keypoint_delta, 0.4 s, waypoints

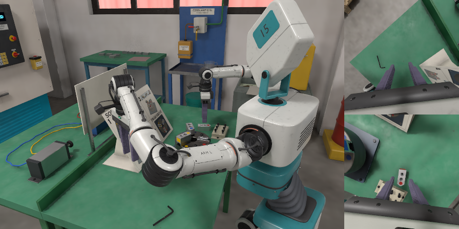R 169 621 1268, 1 100 0, 6 0 100, 52. L -159 499 741, 0 100 0, -63 0 78, 50. Base. Camera 697, -1 42 91, 100 2 0

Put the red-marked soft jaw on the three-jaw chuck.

R502551500 L500500501500500499500500499 B500500500
